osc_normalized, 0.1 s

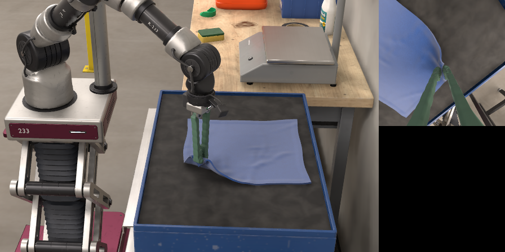R 401 483 1011, 1 1 -100, 83 -56 0, 3. Camera 1754 523 1889, -86 -4 -51, -5 100 0

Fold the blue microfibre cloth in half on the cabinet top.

[-0.057, 0.011, 0.060, -0.005, -0.003, 0.110, 0.97]
